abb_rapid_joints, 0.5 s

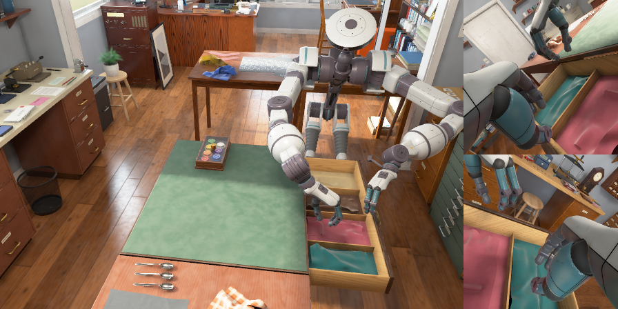R joints 118 16 -80 32 117 -66 -64, 1021 -96 864, 4 9 -99, 34 94 10, 25, tips 21 36 153, 30 81 154, 6 81 154. L joints 115 45 -93 98 32 -36 54, 904 96 840, 39 -10 -91, -80 45 -39, 33, tips 22 -30 153, 30 -84 154, 6 -84 154. Torso joints 326. Base. Camera 2113 -292 1849, -83 -13 -55, -16 99 0
T_ROB_R: MoveAbsJ [117.8,16.3,-80.1,31.7,117.3,-66.4,-63.5], vmax, fine, tool0;
T_ROB_R: g_MoveTo 24.9;
T_ROB_R: Set_thumb [21.3,35.6,152.9];
T_ROB_R: Set_index [29.9,81.0,154.4];
T_ROB_R: Set_middle [5.9,80.8,154.5];
T_ROB_L: MoveAbsJ [114.7,44.7,-93.1,98.4,32.2,-35.7,53.6], vmax, fine, tool0;
T_ROB_L: g_MoveTo 33.1;
T_ROB_L: Set_thumb [21.5,-30.3,152.9];
T_ROB_L: Set_index [29.8,-83.6,154.5];
T_ROB_L: Set_middle [5.9,-84.1,154.3];
Set_torso [325.6];
Set_base [0.0,0.0,0.0];

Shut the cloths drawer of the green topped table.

T_ROB_R: MoveAbsJ [117.8,16.3,-80.1,31.6,117.3,-66.4,-63.6], vmax, fine, tool0;
T_ROB_R: g_MoveTo 25.2;
T_ROB_R: Set_thumb [21.8,35.7,153.1];
T_ROB_R: Set_index [29.9,81.2,154.5];
T_ROB_R: Set_middle [5.8,80.8,154.7];
T_ROB_L: MoveAbsJ [121.9,52.5,-102.7,102.3,50.8,-18.2,37.4], vmax, fine, tool0;
T_ROB_L: g_MoveTo 28.4;
T_ROB_L: Set_thumb [21.3,-32.5,153.1];
T_ROB_L: Set_index [29.8,-83.1,154.3];
T_ROB_L: Set_middle [5.9,-83.4,154.0];
